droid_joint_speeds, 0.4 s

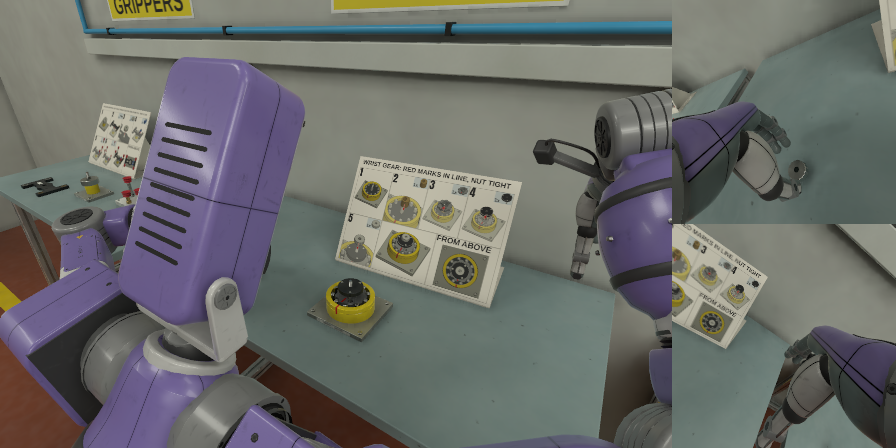R joints 155 61 -75 87 -94 99 -154, 527 -340 1170, 0 0 -100, 100 0 0, 96, tips 15 -12 123, 21 106 124, 4 106 125, -13 107 122. L joints 132 75 -92 125 58 -92 87, 494 339 912, 0 0 -100, -78 -63 0, 45, tips 15 -17 124, 24 -77 125, 6 -77 125, -10 -41 66. Torso joints 305. Base. Camera -48 -334 1463, 71 53 -47, 59 -81 -2

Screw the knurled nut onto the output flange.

[0.00, 0.00, 0.00, 0.00, 0.00, 0.00, 0.00, 0.00, 0.000, 0.000, 0.000, 0.000, 0.000, 0.000, 0.000, 0.000, 0.000, 0.000, 0.000, 0.000, -0.01, 0.00, 0.00, 0.00, -0.01, 0.01, 0.01, 0.52, 0.000, 0.000, 0.000, 0.000, 0.000, 0.000, 0.000, 0.000, 0.000, 0.000, 0.000, 0.000, 0.000, 0.000, 0.000, 0.000]
